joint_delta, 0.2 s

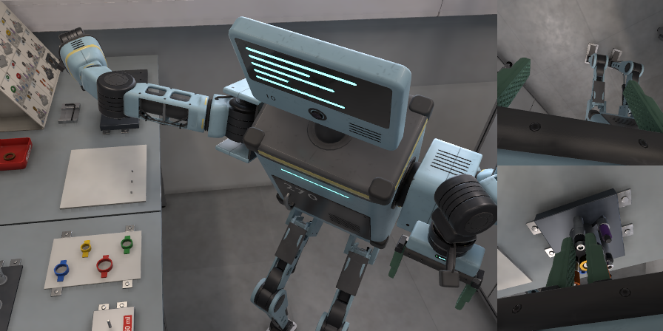R joints 133 60 80 58 72 96 114, 54 -805 85, -14 16 -98, -81 -58 2, 14. L joints 31 128 30 129 -43 85 -133, 319 292 244, 0 0 -100, 0 -100 0, 110. Torso joints 366. Base. Camera 909 260 951, -65 -38 -66, -53 85 3

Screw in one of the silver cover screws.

R533490507513466475206500 L499500499501499499500500 B500500500
